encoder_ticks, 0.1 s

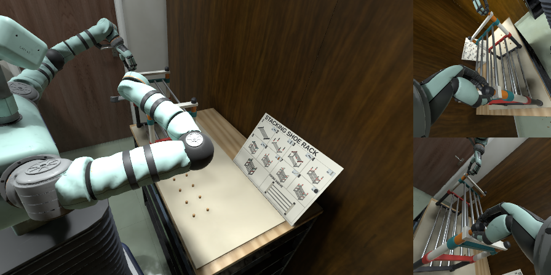R joints 92 47 -59 123 79 -77 77, 432 49 368, 27 20 -94, 63 71 33, 14, tips 13 27 104, 20 55 105, 5 53 104. L joints 73 80 -41 63 153 -107 -36, 536 428 372, 18 2 -98, -30 95 -4, 17, tips 12 -25 104, 20 -54 105, 5 -53 105. Torso joints 279. Base. Camera 88 -644 783, 56 58 -60, 75 -65 7
3099,2578,1380,3442,2943,1167,2919,14,13,27,104,20,55,105,5,53,104,2877,2953,1576,2760,3791,827,1642,17,12,-25,104,20,-54,105,5,-53,105,279,0,0,2048

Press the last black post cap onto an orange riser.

3084,2574,1372,3448,2923,1170,2924,1,16,45,97,18,42,101,4,46,101,2859,2952,1580,2769,3782,844,1629,1,14,-39,100,18,-44,102,5,-46,102,279,0,0,2048
